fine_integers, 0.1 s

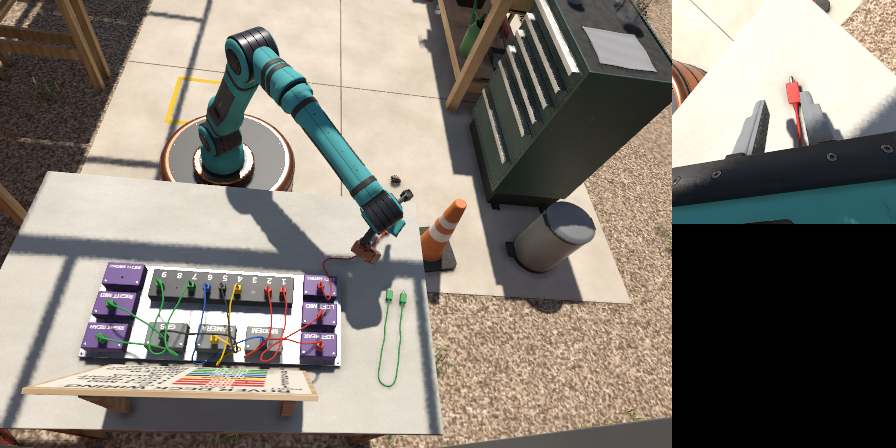R 490 651 903, -45 22 -87, 45 89 0, 35. Camera 1151 457 1889, -53 4 -85, -15 98 14
49011,65078,90301,-6076,-25539,-1581,3470

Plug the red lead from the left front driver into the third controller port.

49054,65087,90199,-6070,-25479,-1586,2970
